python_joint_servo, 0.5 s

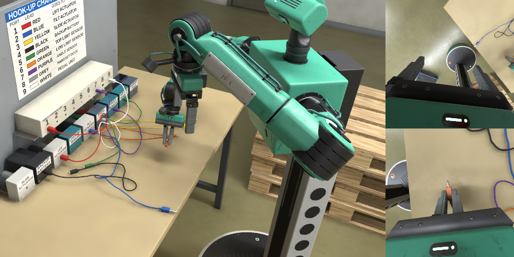R joints 39 71 -67 132 62 -61 -4, 402 -251 903, 15 31 -94, 89 -45 0, 11. L joints 131 52 -94 95 119 -115 48, 505 318 1404, 0 0 -100, 0 -100 0, 110. Torso joints 718. Base. Camera 752 1182 1968, -25 -79 -56, -96 25 8
right.servo_j([0.680, 1.236, -1.176, 2.300, 1.086, -1.061, -0.068])
right.gripper.move(0.011)
left.servo_j([2.279, 0.913, -1.636, 1.657, 2.075, -2.012, 0.846])
left.gripper.move(0.110)
torso.move(0.718)
base.move(0.000, 0.000, 0.000)

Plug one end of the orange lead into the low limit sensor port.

right.servo_j([0.662, 1.082, -1.101, 2.283, 0.843, -1.260, 0.623])
right.gripper.move(0.000)
